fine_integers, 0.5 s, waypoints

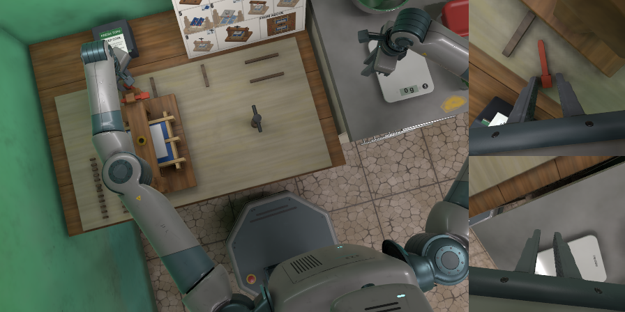R 594 -339 165, 0 0 -100, 84 -54 0, 24. L 809 397 28, 0 0 -100, -70 72 0, 34. Base. Camera 358 157 1199, 9 -3 -100, -29 -96 0
59379,-33872,16495,27510,15140,-27,2429,80875,39734,2756,11786,-29081,-12,3390,0,0,0

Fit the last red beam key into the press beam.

59346,-33859,16518,27512,15143,-15,2429,80845,39682,2529,11794,-29130,-125,0,-2,5,0
